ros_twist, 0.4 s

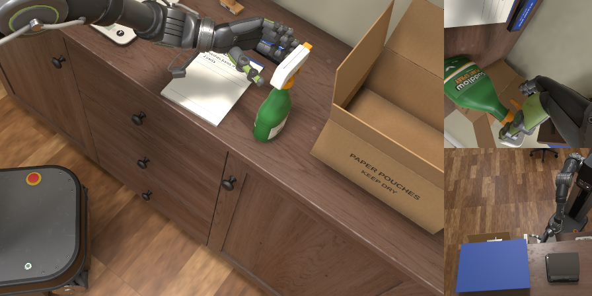R 694 -33 166, 63 -77 -7, 77 64 -7, 83, tips 16 -2 113, 25 100 110, 6 102 114, -12 102 110, -30 98 91. Camera 447 -567 805, 16 49 -86, 98 -15 10

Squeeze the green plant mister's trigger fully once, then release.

twist: {linear: {x: -0.107, y: 0.047, z: 0.022}, angular: {x: 0.11, y: -0.12, z: 0.08}}
gripper: {position: 0.083}
thumb: {thumb_x: 0.000, thumb_y: 0.000, thumb_z: 0.000}
index: {index_x: 0.000, index_y: 0.000, index_z: 0.000}
middle: {middle_x: 0.000, middle_y: 0.000, middle_z: 0.000}
ring: {ring_x: 0.000, ring_y: 0.000, ring_z: 0.000}
little: {little_x: 0.000, little_y: 0.000, little_z: 0.000}
